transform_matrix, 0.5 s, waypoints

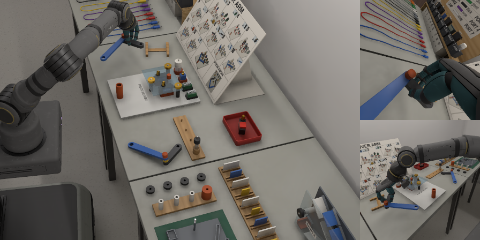R 453 309 77, 0 0 -100, 51 86 0, 12, tips 14 25 104, 19 50 105, 4 49 105. Camera 353 -1159 1134, 14 69 -71, 99 -16 4
matrix: -0.861 0.509 0.005 0.453 0.509 0.861 -0.004 0.309 -0.006 -0.001 -1.000 0.077; gripper: 0.012; thumb: 0.014 0.025 0.104; index: 0.019 0.050 0.105; middle: 0.004 0.049 0.105

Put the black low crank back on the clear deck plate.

matrix: -0.856 0.517 -0.003 0.470 0.517 0.856 -0.002 0.254 0.001 -0.003 -1.000 0.098; gripper: 0.000; thumb: 0.015 0.055 0.090; index: 0.016 0.030 0.096; middle: 0.004 0.039 0.100
